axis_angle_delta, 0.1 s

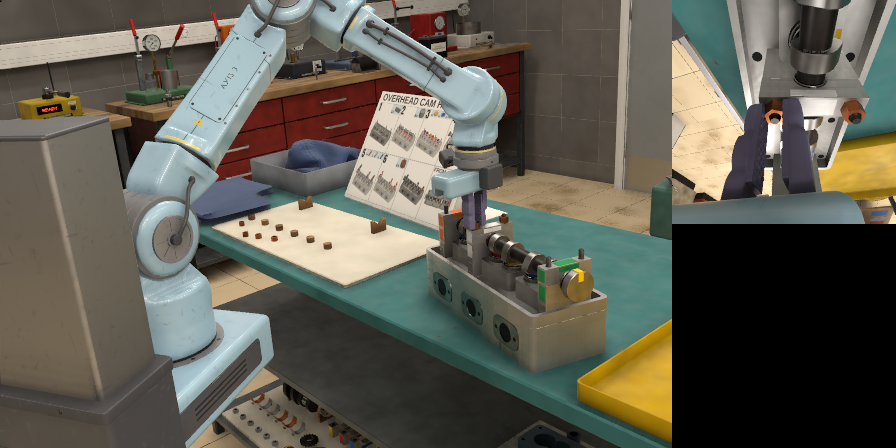R 380 -399 164, 0 0 -100, 83 -56 0, 12. Base. Camera -688 -627 535, 87 39 -32, 38 -92 -9

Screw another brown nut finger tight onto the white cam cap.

position: -0.2 -0.1 0.0; rotation: 0.00 0.00 -1.00 13.0; gripper: 0.0
base: 0.0 0.0 0.0
